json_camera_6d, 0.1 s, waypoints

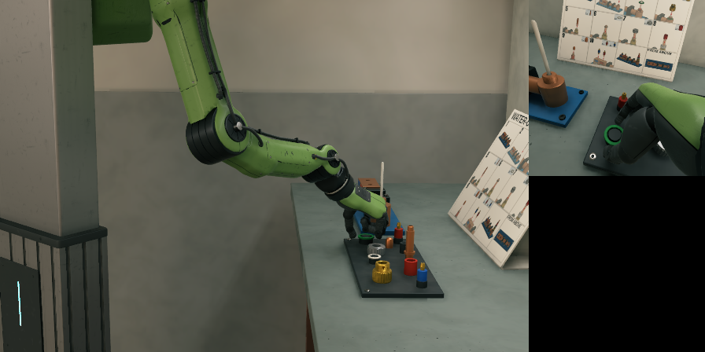R 219 123 1900, 2 79 61, 100 2 -6, 24, tips 15 20 125, 15 75 126, 6 44 74, -10 40 66. Base. Camera 560, 1 -98 -22
{"arm": {"position": [0.219, 0.123, 1.900], "rotation": [0.061, -0.607, 0.792, 0.998, 0.023, -0.060], "gripper": 0.024, "thumb": [0.015, 0.020, 0.125], "index": [0.015, 0.075, 0.126], "middle": [0.006, 0.044, 0.074], "ring": [-0.010, 0.040, 0.066]}, "base": [0.000, 0.000, 0.000]}

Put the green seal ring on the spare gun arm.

{"arm": {"position": [0.219, 0.126, 1.900], "rotation": [0.064, -0.609, 0.790, 0.998, 0.023, -0.063], "gripper": 0.004, "thumb": [0.015, 0.026, 0.125], "index": [0.015, 0.066, 0.126], "middle": [0.007, 0.043, 0.073], "ring": [-0.010, 0.040, 0.065]}, "base": [0.000, 0.000, 0.000]}
